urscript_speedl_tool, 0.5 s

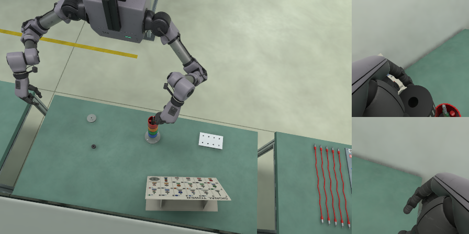R -619 1171 591, 32 94 -5, -29 4 -96, 15, tips 15 26 125, 22 68 126, 5 43 74, -11 40 66, -27 37 59. L 36 1095 479, -23 97 11, 37 -1 93, 35, tips 15 -11 124, 23 -78 126, 5 -45 63, -12 -43 55, -28 -40 51. Base. Camera 1452, 9 91 41, 99 -10 0

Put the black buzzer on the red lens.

speedl(in_tool([0.000, 0.000, 0.000, 0.00, 0.00, 0.00]), a=5) # right
rq_move(216) # right
set_thumb([0.000, 0.000, 0.000]) # right
set_index([0.000, 0.000, 0.000]) # right
set_middle([0.000, 0.000, 0.000]) # right
set_ring([0.000, 0.000, 0.000]) # right
set_little([0.000, 0.000, 0.000]) # right
speedl(in_tool([0.060, 0.012, 0.076, -0.03, -0.01, 0.01]), a=5) # left
rq_move(203) # left
set_thumb([-0.003, 0.000, 0.002]) # left
set_index([0.000, 0.000, 0.000]) # left
set_middle([0.000, 0.000, 0.000]) # left
set_ring([0.000, 0.000, 0.000]) # left
set_little([0.000, 0.000, 0.000]) # left
set_base([0.000, 0.000, 0.000])
